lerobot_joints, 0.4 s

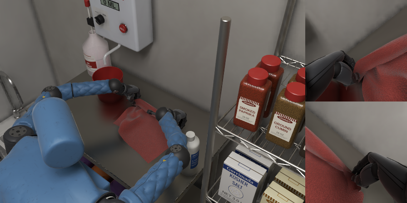R joints 92 4 -103 59 -128 56 -108, 696 -9 929, 10 0 -99, 99 1 10, 0, tips 17 39 123, 24 55 125, 6 56 125, -13 48 121. L joints 84 39 -88 73 54 -53 49, 697 277 926, 5 1 -100, -100 -5 -5, 0, tips 17 -42 121, 25 -59 124, 6 -57 124, -13 -55 122. Torso joints 363. Camera -200 -662 2116, 55 49 -68, 64 -77 -4
{"right_j1.pos": 91.5, "right_j2.pos": 4.3, "right_j3.pos": -103.2, "right_j4.pos": 58.8, "right_j5.pos": -127.7, "right_j6.pos": 56.0, "right_j7.pos": -108.4, "right_grip.pos": 0, "right_thumb_x.pos": 17.4, "right_thumb_y.pos": 38.9, "right_thumb_z.pos": 122.6, "right_index_x.pos": 24.2, "right_index_y.pos": 54.6, "right_index_z.pos": 124.9, "right_middle_x.pos": 5.6, "right_middle_y.pos": 55.5, "right_middle_z.pos": 125.0, "right_ring_x.pos": -12.7, "right_ring_y.pos": 48.0, "right_ring_z.pos": 121.0, "left_j1.pos": 83.9, "left_j2.pos": 38.8, "left_j3.pos": -87.5, "left_j4.pos": 73.1, "left_j5.pos": 53.6, "left_j6.pos": -53.4, "left_j7.pos": 48.8, "left_grip.pos": 0, "left_thumb_x.pos": 17.5, "left_thumb_y.pos": -42.5, "left_thumb_z.pos": 121.2, "left_index_x.pos": 24.6, "left_index_y.pos": -58.9, "left_index_z.pos": 124.2, "left_middle_x.pos": 5.6, "left_middle_y.pos": -57.3, "left_middle_z.pos": 123.9, "left_ring_x.pos": -13.3, "left_ring_y.pos": -55.0, "left_ring_z.pos": 121.5, "t1.pos": 363.1}

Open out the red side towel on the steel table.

{"right_j1.pos": 91.5, "right_j2.pos": 4.4, "right_j3.pos": -103.3, "right_j4.pos": 59.0, "right_j5.pos": -127.8, "right_j6.pos": 56.1, "right_j7.pos": -108.3, "right_grip.pos": 0, "right_thumb_x.pos": 17.4, "right_thumb_y.pos": 32.8, "right_thumb_z.pos": 122.6, "right_index_x.pos": 25.2, "right_index_y.pos": 62.7, "right_index_z.pos": 123.9, "right_middle_x.pos": 5.6, "right_middle_y.pos": 64.5, "right_middle_z.pos": 124.0, "right_ring_x.pos": -13.7, "right_ring_y.pos": 63.1, "right_ring_z.pos": 122.0, "left_j1.pos": 83.9, "left_j2.pos": 38.8, "left_j3.pos": -87.5, "left_j4.pos": 72.9, "left_j5.pos": 53.6, "left_j6.pos": -53.3, "left_j7.pos": 48.7, "left_grip.pos": 3, "left_thumb_x.pos": 17.5, "left_thumb_y.pos": -32.5, "left_thumb_z.pos": 122.2, "left_index_x.pos": 25.6, "left_index_y.pos": -63.9, "left_index_z.pos": 124.2, "left_middle_x.pos": 5.6, "left_middle_y.pos": -65.3, "left_middle_z.pos": 123.9, "left_ring_x.pos": -14.3, "left_ring_y.pos": -66.1, "left_ring_z.pos": 121.6, "t1.pos": 363.0}
